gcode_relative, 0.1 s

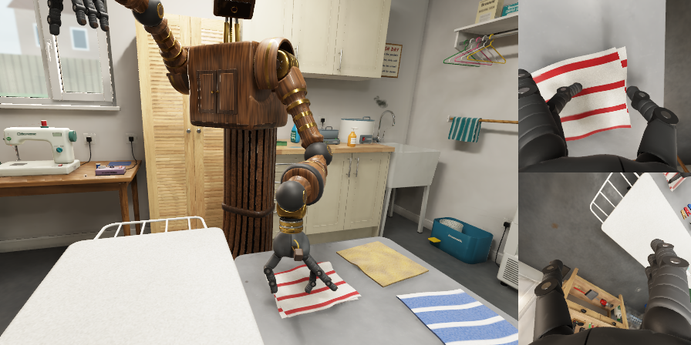R 676 14 1379, 0 0 -100, 0 100 0, 126, tips 0 -75 145, 23 74 147, 0 74 147, -23 74 147. L 481 476 778, 13 12 -98, 47 -88 -4, 68, tips 0 43 145, 23 -102 130, 0 -42 147, -23 -99 132. Camera 1038 668 1220, -86 -45 -24, -47 88 3

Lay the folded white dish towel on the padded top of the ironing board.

T2 G91 G1 X0.6 Y-0.4 Z-3.0 A0.0 B0.0 C4.0 S68.5
